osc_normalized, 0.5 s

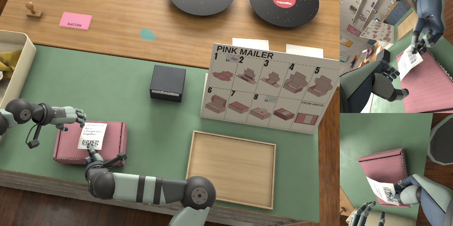R 509 -11 122, 87 47 -16, -18 1 -98, 0, tips 12 36 105, 20 44 105, 6 45 105, -8 36 46. L 578 51 129, 0 0 -100, -34 94 0, 39, tips 13 -14 104, 18 -66 105, 3 -67 105, -10 -67 102. Base. Camera 224 -263 1100, 38 0 -92, 1 -100 1

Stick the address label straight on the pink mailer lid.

[-0.018, 0.000, -0.065, 0.010, 0.110, 0.000, 1.00, 0.000, 0.000, 0.000, 0.000, 0.000, 0.000, 0.000, 0.000, 0.000, 0.000, 0.000, 0.000, 0.025, -0.196, -0.050, -0.004, 0.005, -0.176, 0.03, 0.000, 0.006, 0.000, 0.000, 0.000, 0.000, 0.000, 0.010, 0.000, 0.000, 0.000, 0.000, 0.000, 0.000, 0.000]
